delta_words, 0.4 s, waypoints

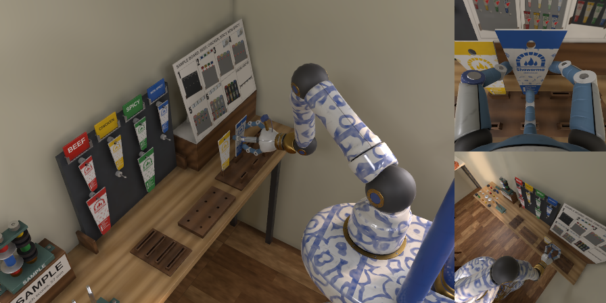R 55 964 1195, -80 30 52, 60 47 65, 66, tips 0 -42 147, 37 22 147, -34 19 146. Base. Camera 1088, 0 65 76, 100 0 0

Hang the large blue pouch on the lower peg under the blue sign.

R right 2 up 21 near 1 close 14t500503499i497496500m501500500 B500500500
